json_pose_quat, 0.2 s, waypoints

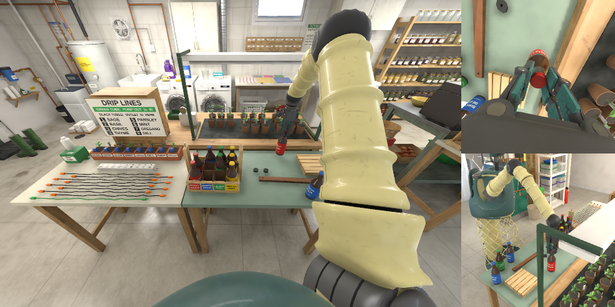R 744 -728 1012, 0 0 -100, 88 -47 0, 27. Base. Camera 128 -42 1514, 70 -34 -62, -44 -90 0
{"arm": {"position": [0.744, -0.728, 1.012], "rotation": [0.001, -0.856, -0.516, 0.002], "gripper": 0.027}, "base": [0.000, 0.000, 0.000]}

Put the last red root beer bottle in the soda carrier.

{"arm": {"position": [0.757, -0.701, 1.062], "rotation": [-0.001, -0.858, -0.514, 0.002], "gripper": 0.000}, "base": [0.000, 0.000, -0.001]}
